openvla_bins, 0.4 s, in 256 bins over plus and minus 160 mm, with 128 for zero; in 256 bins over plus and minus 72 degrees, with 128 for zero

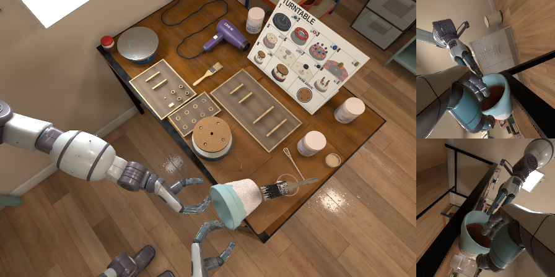R 57 334 784, 80 -45 39, -56 -79 25, 48, tips 22 24 153, 33 92 154, 9 93 154. L -21 192 839, 93 -23 30, -33 -88 35, 47, tips 22 -24 153, 34 -92 154, 9 -92 154. Base. Camera 1695, -1 -34 -94

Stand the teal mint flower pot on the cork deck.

128 128 130 128 128 127 103 128 128 128 128 128 128 128 128 128 128 128 128 128 128 128 101 128 128 128 128 127 128 128 128 128 128 128 128
